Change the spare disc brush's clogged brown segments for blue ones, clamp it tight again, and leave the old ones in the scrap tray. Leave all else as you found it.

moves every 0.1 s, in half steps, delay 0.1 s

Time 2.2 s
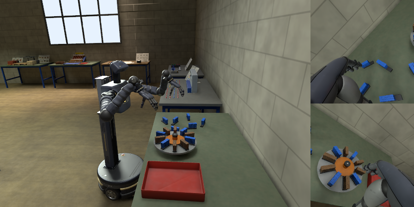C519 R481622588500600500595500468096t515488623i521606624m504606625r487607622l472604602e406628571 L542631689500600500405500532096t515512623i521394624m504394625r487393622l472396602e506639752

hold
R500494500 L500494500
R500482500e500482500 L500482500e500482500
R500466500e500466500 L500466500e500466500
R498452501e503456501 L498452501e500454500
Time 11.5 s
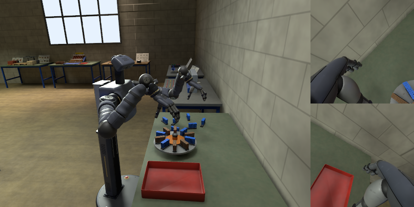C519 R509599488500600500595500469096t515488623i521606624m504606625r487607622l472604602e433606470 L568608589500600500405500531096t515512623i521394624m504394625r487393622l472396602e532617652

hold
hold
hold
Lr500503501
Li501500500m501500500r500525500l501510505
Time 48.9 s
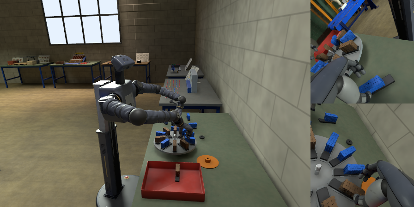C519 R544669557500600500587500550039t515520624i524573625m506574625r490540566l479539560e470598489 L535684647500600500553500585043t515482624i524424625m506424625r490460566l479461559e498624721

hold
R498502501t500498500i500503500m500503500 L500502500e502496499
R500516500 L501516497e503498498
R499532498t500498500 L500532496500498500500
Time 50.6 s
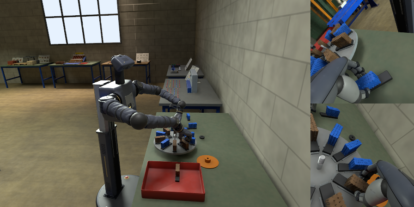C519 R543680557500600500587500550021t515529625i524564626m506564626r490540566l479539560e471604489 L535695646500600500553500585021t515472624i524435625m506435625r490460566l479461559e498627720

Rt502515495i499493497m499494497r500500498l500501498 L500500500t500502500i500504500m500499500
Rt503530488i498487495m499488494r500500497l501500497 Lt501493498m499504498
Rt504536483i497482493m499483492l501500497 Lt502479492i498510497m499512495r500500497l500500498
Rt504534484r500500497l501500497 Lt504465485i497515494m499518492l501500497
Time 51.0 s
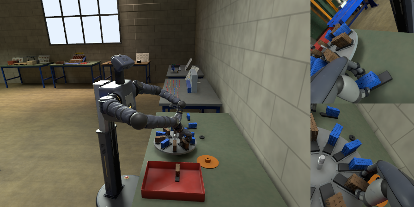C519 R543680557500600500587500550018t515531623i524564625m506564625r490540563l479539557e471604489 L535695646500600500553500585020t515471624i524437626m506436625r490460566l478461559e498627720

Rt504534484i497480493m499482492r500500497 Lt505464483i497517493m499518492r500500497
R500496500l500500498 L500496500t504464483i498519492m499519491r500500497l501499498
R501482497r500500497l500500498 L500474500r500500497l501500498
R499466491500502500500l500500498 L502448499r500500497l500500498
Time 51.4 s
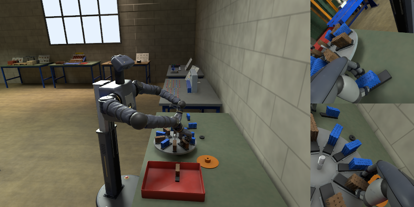C519 R543679557500600500587500550017t515532623i523564625m505564625r490540560l479539555e471604489 L535695646500600501553500585017t515469624i523437625m505437625r490460562l479460556e498627720

R498460471500508500500 L500426500r500500497l500500498
R498462447500516500500r500501498l500501498 L499414498t504465484i497518493m500518492l500500498
R499472433500520500500 L501410490t504466485r500499497l500499498
R498482424500522500500 L504414479500502500500
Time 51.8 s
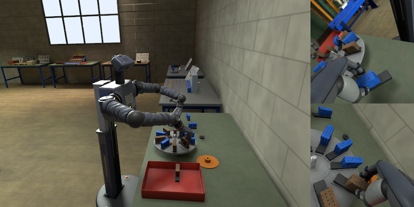C519 R543671549500600500591500543017t515532624i523563625m505563625r490540558l479540552e467600486 L535679646500600500553499585017t515469624i524438625m506437625r490460559l479460553e498623721

R500490420500522500500r499501499l500501499 L504424460500506500500t503468486i497516494m499517492l500499498
R502494419500524500500 L503436440498510501500r499499499
R501498417500524500500 L506454421501514502500t503470487l500499499e559514440
R498500417500524500500r500502499l500501500 L508470410501516502500m499516492r500499499
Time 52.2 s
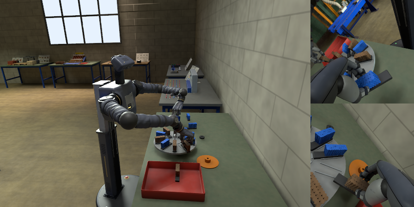C519 R543669533500600500596500527017t515532624i523563625m505563625r490541556l478541551e459599480 L536663636500600500557500582017t515469624i524438625m506437625r490459557l478459551e504622717

R498502417498524501500 L509484400500516500500
R499504418498524501500e473498486 L508492394500516500500
R498504421500522500500e474494488 L507496393500516500500t503469487m500516493r499499499
R499506426500522500500t503533485 L507496393500518500500
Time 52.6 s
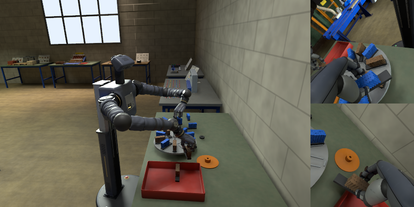C519 R543670515500600500600500509017t515532624i523563625m505563625r490543556l478542551e452599476 L538660615500600501567500575017t515469624i524438625m506437625r490458556l478458551e517626699

R498510428500522500500 L508496392499518498500
R498516436500518500500 L509494389499518498500e535494389
R497526441498516501500 L510498390499516498500e529488386
R497532453497514499500 L510498390499516498500e520486384
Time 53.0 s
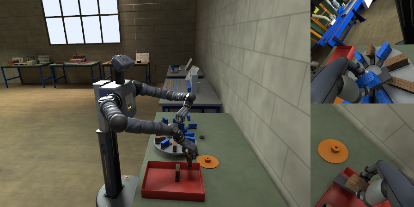C519 R543674499499600500600501493017t514532624i523563625m505563625r490543556l478542551e447600474 L540659588500600501577500564017t515469624i524438625m507437625r489457556l478458551e528627670

R497542469500510500500 L510504398500516500500t502470488
R498546482 L510508402500516500500
R500548496500502500500 L508516410499514498500
R500546500 L506526419499512498500
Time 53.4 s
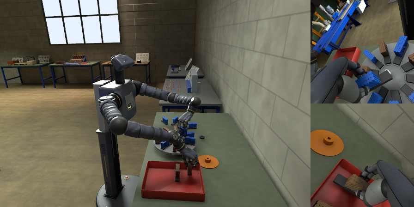C519 R543683494499600500599501488017t514532624i523563625m505563625r490543556l478542551e448604474 L542661567499600501584500555017t514470624i524438625m507437625r489457556l478458551e529624645

R499544503 L503540437499510498500t503470488i498514495m499515493
R498544501 L502552454499508498500
R499536503 L501556476
R501526502 L500552493
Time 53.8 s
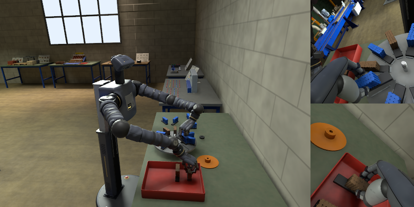C519 R542692494499600500599501488017t514532624i523563625m505563625r490543556l478542551e449608475 L543670557500600501587500550017t514470624i524438625m508437625r489457556l478458551e526625633

R501512502 L499530503
L499510503
R498500501
Rt503532486i498481493m500483492
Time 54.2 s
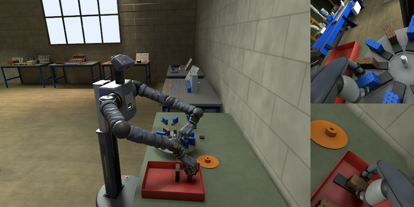C519 R543694495500600500599500488017t514532624i523563625m505563625r490543556l478542551e450610476 L543676557500600501587499550017t514470624i524438625m508437625r489457556l478458551e525628631

Rt502525490i499486495m500487494 L500498500
Rt501509498i499495499m500495499 L501500502498494501500t504471488
Rt500499500i499501500m500501500 L503502501497490502500
Rt500498500i499502500m500502500 L503506501498492501500
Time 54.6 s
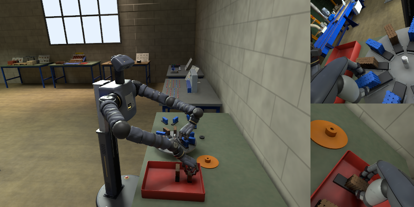C519 R543694494500600500599500488019t514530624i523563625m505564625r490543556l478542551e450610476 L543676557500600500585500552017t515470624i524438625m508437625r489457556l478458551e525628632

Rt500498500i500504500m500503500 L501510502
Rt500497500i500504500m500504500 L500514500
Rt501491500i501508500m500508500r500498504l501498502 L500514500
Rt501492500m501506500r500499504l500499503 L497512499
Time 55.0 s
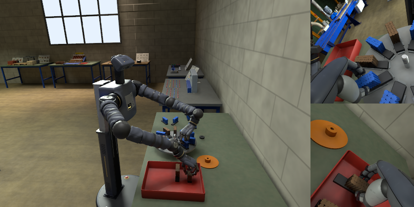C519 R543694494500600500599500488026t514527624i523568625m505568625r490543556l478542551e450610476 L544678557500600500584501554017t515470624i524438625m508437625r489457556l478458551e525629633

Rt501495500r500498507l501498506 L498510501
Rr500500504 Lt504470488m498516493
Rr500500503l500500503 L500502500
Rr500500502l500500502
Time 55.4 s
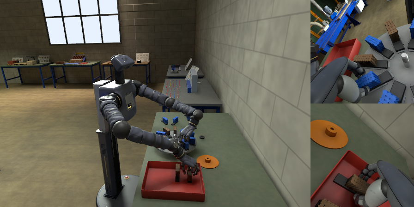C519 R543694494500600500599500488038t515520624i524574625m506573625r490541563l478540557e450610476 L543680557500600499584501554017t515470624i524438625m507437625r489457556l478458551e524630633

Rr500500502l500500502
R500496500 Lt503477492i498511496m498512495
R500476500r500499501 Lt501492498i499504499m499504499
R501452502r500499501 L500500500t500501500i500499500m500499500
R502432511 L500498500t500502500i500498500m501498500
